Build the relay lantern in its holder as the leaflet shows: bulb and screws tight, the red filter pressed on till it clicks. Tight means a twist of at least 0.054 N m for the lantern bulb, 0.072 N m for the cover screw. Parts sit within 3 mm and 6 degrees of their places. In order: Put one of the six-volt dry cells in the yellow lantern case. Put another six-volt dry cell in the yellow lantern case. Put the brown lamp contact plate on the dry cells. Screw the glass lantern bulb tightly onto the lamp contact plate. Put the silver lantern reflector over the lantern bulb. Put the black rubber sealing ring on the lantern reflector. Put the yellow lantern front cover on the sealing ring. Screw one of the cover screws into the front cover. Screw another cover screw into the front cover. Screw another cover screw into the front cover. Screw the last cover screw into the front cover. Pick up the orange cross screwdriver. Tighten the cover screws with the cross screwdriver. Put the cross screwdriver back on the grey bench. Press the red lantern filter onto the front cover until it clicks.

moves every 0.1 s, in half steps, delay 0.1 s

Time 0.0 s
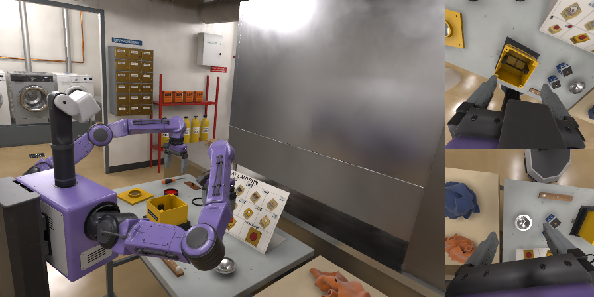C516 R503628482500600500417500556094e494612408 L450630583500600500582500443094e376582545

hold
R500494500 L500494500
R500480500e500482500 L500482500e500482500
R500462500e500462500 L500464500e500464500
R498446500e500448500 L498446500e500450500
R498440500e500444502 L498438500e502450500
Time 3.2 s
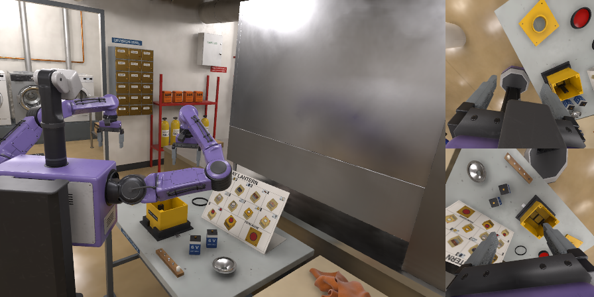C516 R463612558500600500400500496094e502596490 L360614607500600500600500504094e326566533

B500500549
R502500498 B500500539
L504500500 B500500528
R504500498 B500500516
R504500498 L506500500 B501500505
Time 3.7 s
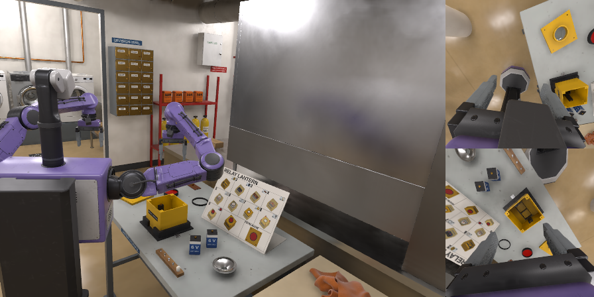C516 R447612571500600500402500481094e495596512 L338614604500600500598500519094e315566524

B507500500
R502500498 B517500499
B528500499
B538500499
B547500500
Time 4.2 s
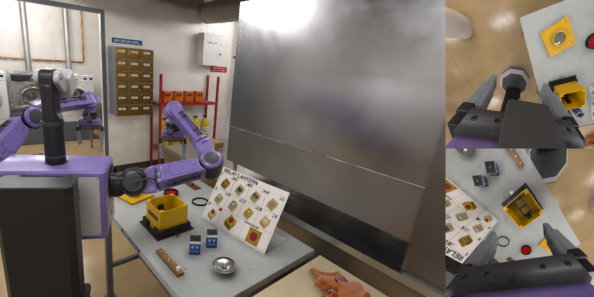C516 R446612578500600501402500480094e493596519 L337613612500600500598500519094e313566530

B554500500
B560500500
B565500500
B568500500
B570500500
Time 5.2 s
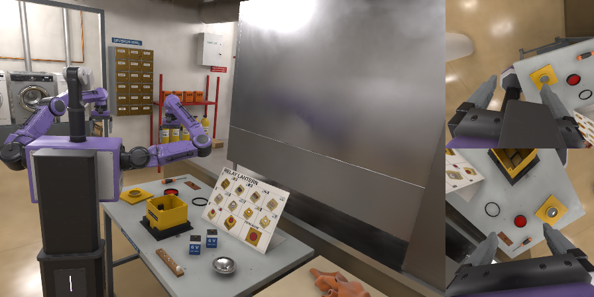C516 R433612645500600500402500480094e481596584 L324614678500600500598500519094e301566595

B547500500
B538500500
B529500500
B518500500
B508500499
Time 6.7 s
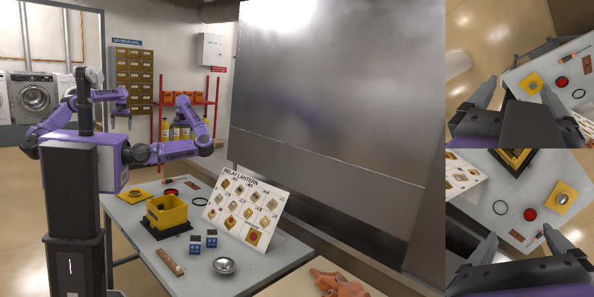C516 R449612648500600500400500500094e483596585 L349614703500600500600500499094e308566628

B500500431
B500500427
B500500423
L500498498 B500500420
B500500418
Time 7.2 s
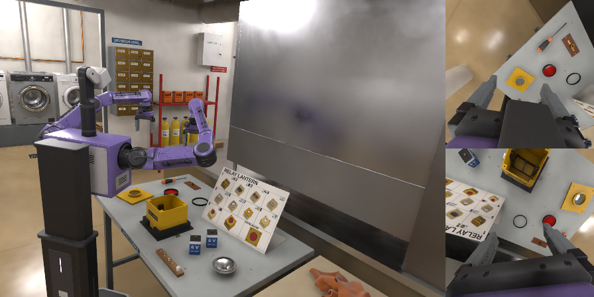C516 R470612619500600500404500526094e486596551 L388614698500600500596500473094e328566637

B500500416
B500500414
B500500413
B500500413
R498498498 L500500500 B500500414
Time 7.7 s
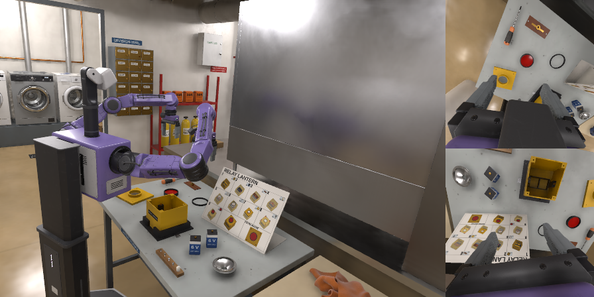C516 R484612579500600500416500555094e478596509 L430614680500600500583500445094e354566640

B500500415
B500500418
B500500421
B500500424
B500500427
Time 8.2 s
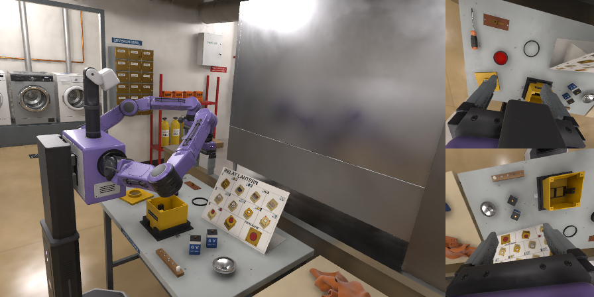C516 R484612538500600500437500577094e458597473 L463614651500600500563500422094e379567635

B500500432
R500500502 L498498502 B500500438
B500500444
B500500449
B500500456
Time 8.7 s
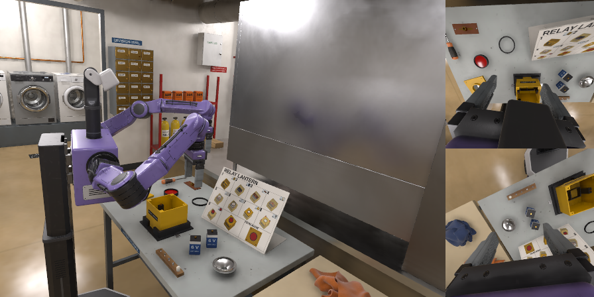C516 R477612508500600500456500590094e435596450 L482614622500600500543500410094e397566626

B500500463
R500500502 B500500470
L500500504 B500500476
B500500484
R500498504 L498500504 B500500492
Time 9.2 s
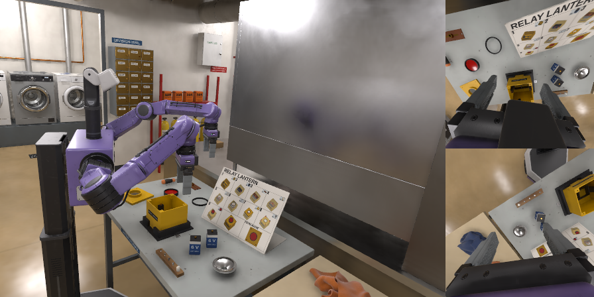C516 R470612493500600500467500595094e420596440 L489614606500600500532500405094e406566620

B504500498
B512500500
B517500501
R508504502 B513500501
hold
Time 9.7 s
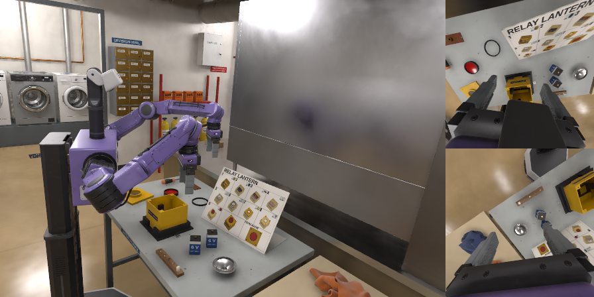C516 R474612494500600500468500595094e422596440 L494614607500600500532500405094e410566620

hold
hold
L494496500
hold
hold
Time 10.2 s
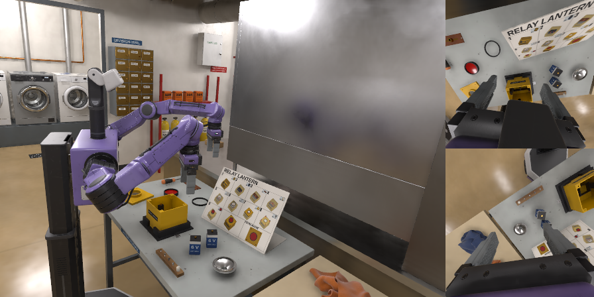C516 R474612494501600500468500595094e424596441 L493613607500600500532500405094e412566621

hold
hold
R499526514500504500481 L487518525500502500460
R504560530500506500500 L481540555500502500460
R512594549500510500500 L474564587500504500464
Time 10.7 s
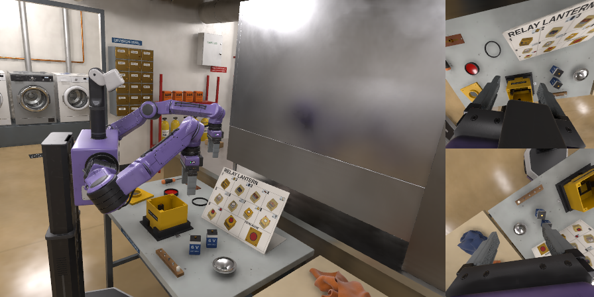C516 R475614496500600500469500595076e424596441 L493616609500600500531500405065e411566621

R513610559500512500500 L469574603500504500500
R513618563500512500500 L462580610500506500500
R511622563502512498500 L460582610
R511622561502512498500 L462580610500504500500
R513622563502514498500 L462582610500504500500
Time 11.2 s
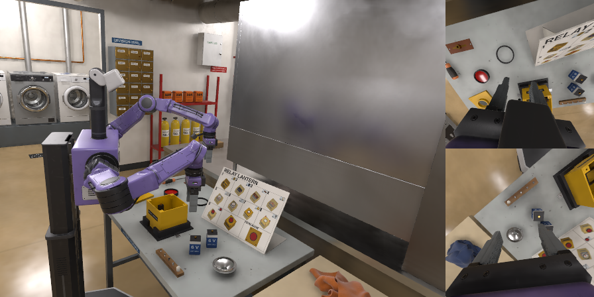C516 R478639509500600499478501598075e427598442 L486633632500600500528500404044e405560634

R513624563500514498500 L462582610500506500500
R513624563502514498500e552492541 L462584612500506500500
R513622563502512498500e558498547 L462582612500506500500
R513618559502512498500e560502551 L462582612e489530568
R509600551502510498500e554504551 L462582610502504500500e491534566
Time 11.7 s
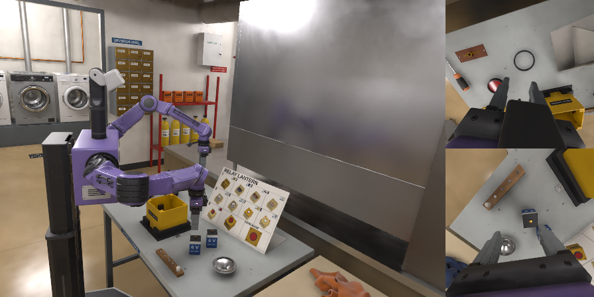C516 R481667522500600499488501599075e438595450 L478651657500600499524499403044e402562648

R508578540502508498500e542508542 L462584610502504498500
R505546524 L462582610502506498500
L462582610500506500500
R500504502 L462582610
L463582608500504500500
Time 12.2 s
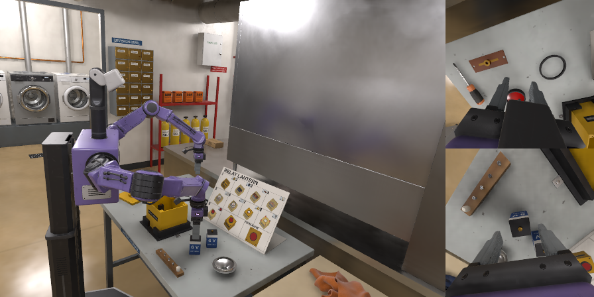C516 R482680529500600500492500600075e446596459 L470670682500600499520499402044e400571663

L463582608502504500500
L465578606502506498500
L469568593
L476552573
L486530541502502500500
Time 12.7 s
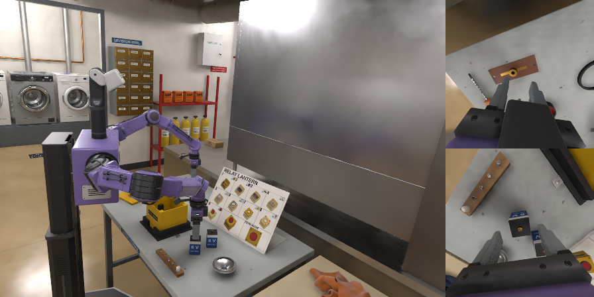C516 R482680529500600500492500600075e446596458 L462688705500600500517500401044e399586674

L495512518
hold
hold
hold
R500528502500502500500
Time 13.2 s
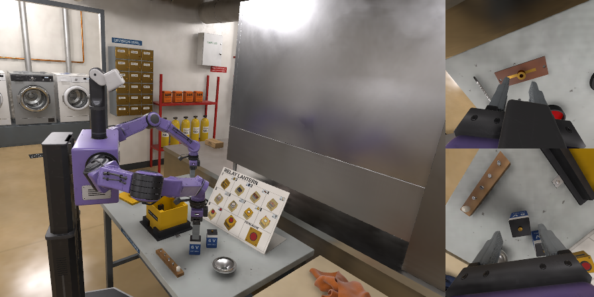C516 R482680529500600500492500600075e446596458 L461690709500600500516500401044e399590675

R502554500 L500500500
R502570498500504500500
R504562498
R500540500500502500500
hold
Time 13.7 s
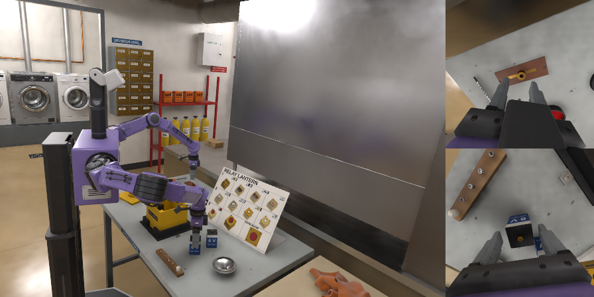C516 R483691529500600500494500600075e449599461 L461690709500600500516500401044e399590675

hold
R500500500
hold
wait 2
R500500500500500500460
R500500500500500500460
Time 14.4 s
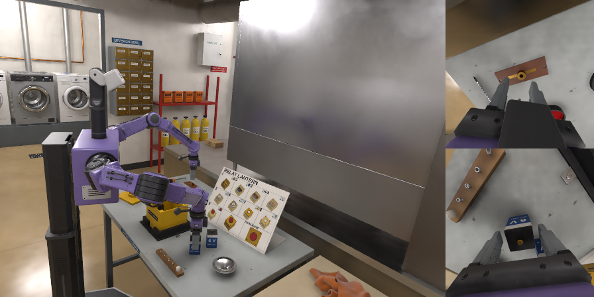C516 R483693529500600500494500600075e450599462 L461690709500600500516500401044e399590675

R500500500500500500460
R500500500500500500490
R498494500500498500490
R498466502500484500490
R494430508500464500500e485488483
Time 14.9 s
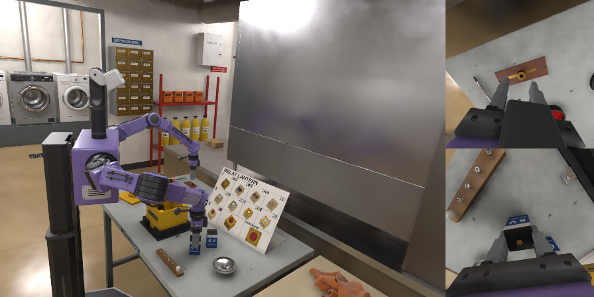C516 R482692529500600500493500600048e450599462 L461690709500600500516500401044e399590675

R481398525500438500500
R464382542500416500500
R451380560500404500500
R442386571500398500500e507460524
R434400581500398502500e516462539
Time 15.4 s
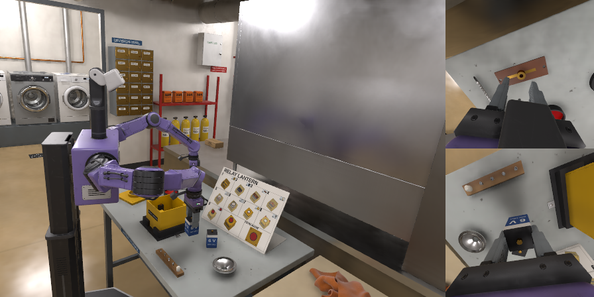C516 R476670537501600500443500582048e447593460 L461690709500600500516500401044e399590675

R427414588500398502500e523462553
R419432596500398500500e531464570
R415444602500398500500
R411458608500398500500
R413474606500398500500e535484600
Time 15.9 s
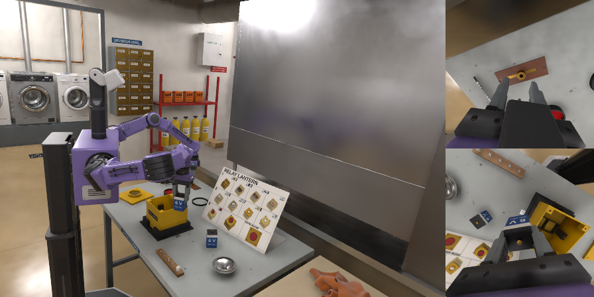C516 R459653557500600500401501517048e453585473 L461690709500600501516501401044e399590675

R425518590502398502500e537518592
R443562567502402502500e538550576
R466584538502416502500e534568548
R483580517502434500500
R494550504502460500500
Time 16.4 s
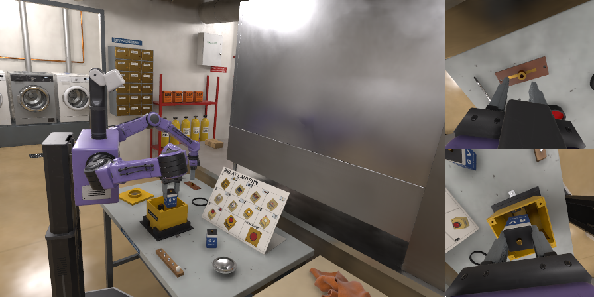C516 R446662573500600499415500447048e461589492 L461690709500600500516500401044e398590675

R498524500
R500504500500494500500
hold
hold
hold
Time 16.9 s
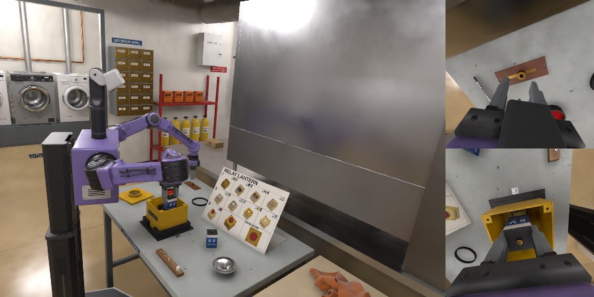C516 R446667573500600500422500437048e462595493 L461690709500600500516500401044e399590675

hold
R498500500
R496508500500498500500
R496530500
R498552500
R500570500e507540510
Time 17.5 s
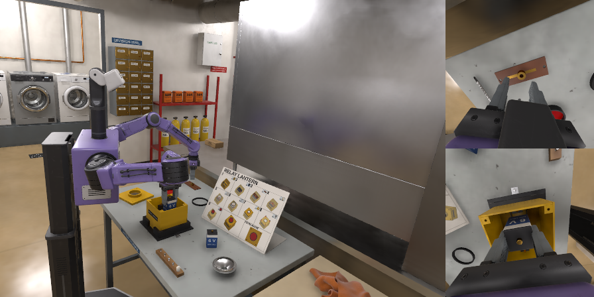C516 R446670573500600500423500436048e463596493 L461690709500600500516500401044e399590675

R500578498e508550506
R498572498
R498558498
R498532500
R500514500
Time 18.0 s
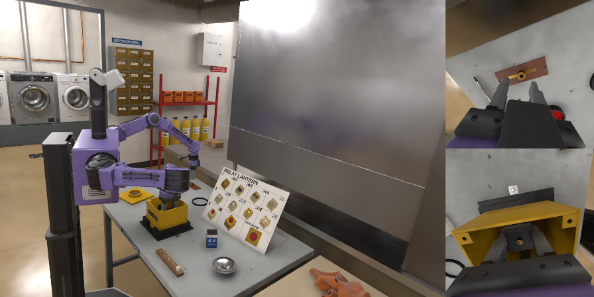C516 R446686573499600500423499436048e464605495 L461690709500600500516500401044e399590675

hold
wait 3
R498500498
R498504498
R498508500
R500512500
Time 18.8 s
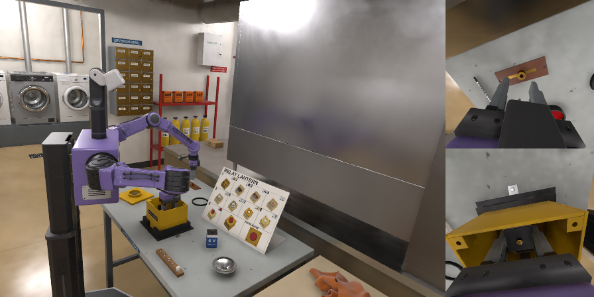C516 R446687573500600500423500436048e464606496 L461690709500600500516500401044e399590675

R500512500
R500512500
R500508500
hold
R500498500
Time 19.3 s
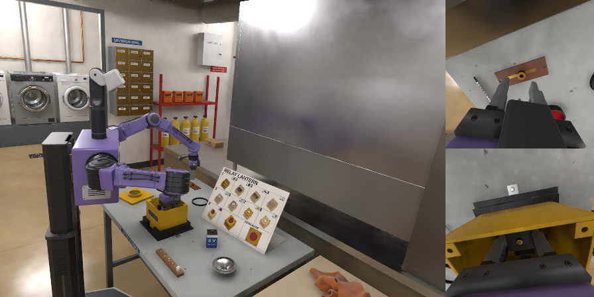C516 R446690573500600500423500436048e464607496 L461690709500600500516500401044e399590675

hold
hold
hold
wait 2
R498500500500500500527
hold
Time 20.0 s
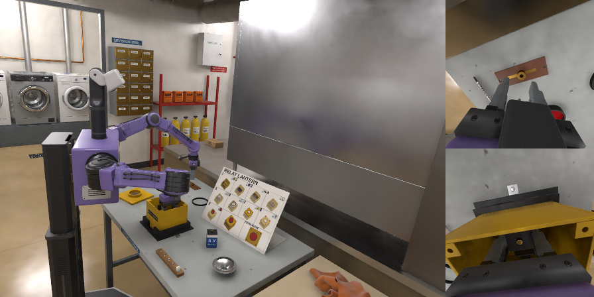C516 R446690574500600500423500436048e464607496 L461690709500600500516500401044e399590675

hold
R500500498
R500496498
R500472498
R500440500
R504404498500508498500e493444484
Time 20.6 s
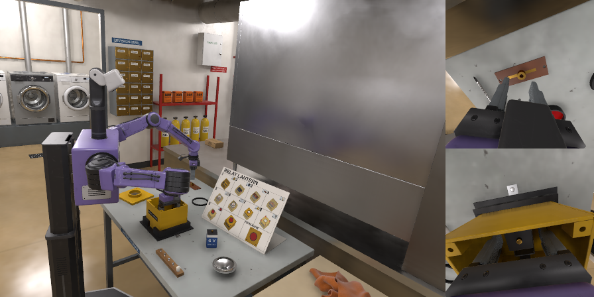C516 R446689573500600500423500436075e464606496 L461690709500600500516500401044e399590675

R510384495500516498500e487434475
R535390482500524500500e482438459
R564410465500528500500e479456445
R593454451500530500500e481486437
R607494441500530500500e483508437
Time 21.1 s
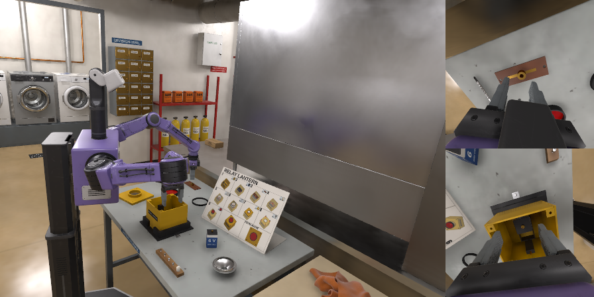C516 R451667571501600500416501446075e461594489 L461690709500600500516500401044e398590675

R613526438498530500500e487522443
R613538438498530500500e488528451
R611542437498532500500e490530459
R611542437500532500500
R611542437500532498500
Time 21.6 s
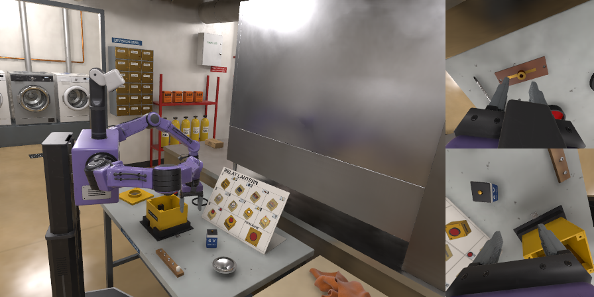C516 R475670557500600500405500467075e458598477 L461690709500600500516500401044e399590675

R609542439500530498500
R593536449500526498500
R574528460500520498500
R545518476500512498500e502518500
R521508489e500512498
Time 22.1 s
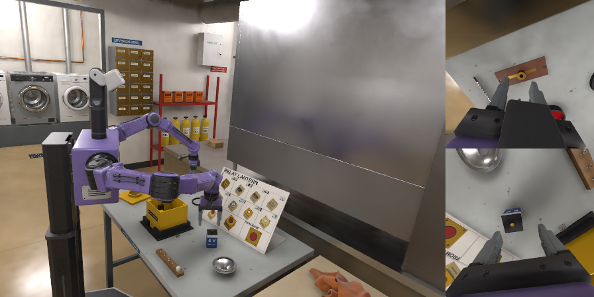C516 R497679545500600500401500488075e457602474 L461690709500600500516500401044e399590675

hold
hold
hold
hold
hold
R500528502
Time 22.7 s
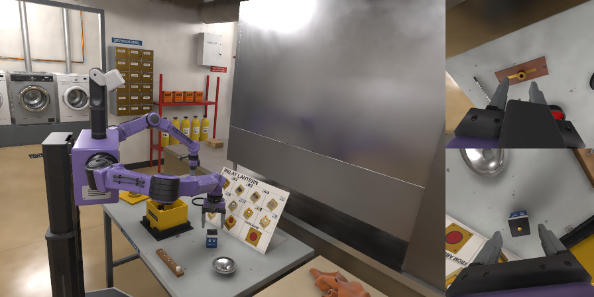C516 R500680544501600500400501491075e457604474 L461690709500600500516500401044e399590675

R500554502
R500570502
R500562502
R502540500500502500500
R500518500
